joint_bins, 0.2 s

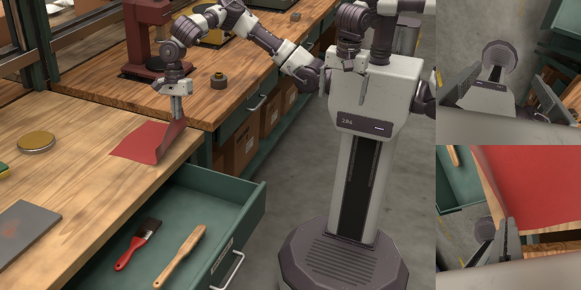R joints -1 122 -4 90 -68 39 -78, 401 -553 962, 22 14 -96, 0 -99 -15, 2. L joints 161 2 -101 100 -60 67 -160, 305 -56 1121, 0 0 -100, 0 -100 0, 104. Torso joints 558. Camera 1564 181 1757, -75 -38 -55, -45 89 0

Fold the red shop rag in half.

122 134 121 112 131 129 113 1 128 128 128 128 128 128 128 255 128
